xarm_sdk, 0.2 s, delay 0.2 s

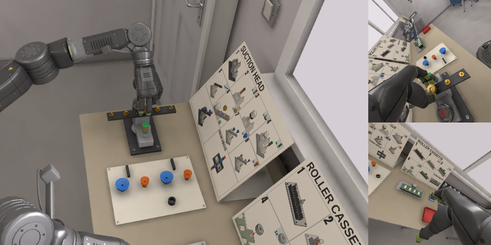R 525 -150 293, 0 0 -100, 100 0 0, 96, tips 15 -12 123, 21 106 124, 4 106 125, -13 107 122, -28 104 102. L 585 414 119, 0 -1 -100, -26 97 -1, 21, tips 15 -28 124, 24 -65 125, 6 -65 125, -10 -43 56, -22 -42 51. Base. Camera 567 -392 954, 13 66 -74, 99 -7 11
right.set_servo_cartesian([525.3, -149.6, 292.7, -179.8, 0.1, 90.0])
right.set_gripper_position(850)
right.move_thumb(15.0, -12.0, 123.1)
right.move_index(21.1, 105.7, 124.2)
right.move_middle(4.0, 106.2, 125.3)
right.move_ring(-12.5, 106.7, 121.6)
right.move_little(-28.2, 104.4, 102.2)
left.set_servo_cartesian([585.4, 413.8, 119.0, -179.4, -0.1, -165.0])
left.set_gripper_position(189)
left.move_thumb(15.1, -28.4, 124.5)
left.move_index(24.3, -64.7, 125.2)
left.move_middle(5.6, -64.7, 125.1)
left.move_ring(-9.9, -43.1, 55.6)
left.move_little(-21.9, -41.8, 50.5)
base.move(0.0, 0.0, 0.0)

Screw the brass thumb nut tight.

right.set_servo_cartesian([525.2, -150.0, 292.6, -179.8, 0.1, 90.0])
left.set_servo_cartesian([585.4, 412.4, 118.6, -179.9, 0.1, -158.3])
left.set_gripper_position(224)
left.move_thumb(15.0, -26.9, 124.7)
left.move_index(24.2, -67.3, 125.3)
left.move_middle(5.6, -66.2, 125.2)
left.move_ring(-10.2, -42.5, 55.9)
left.move_little(-21.4, -41.4, 50.8)
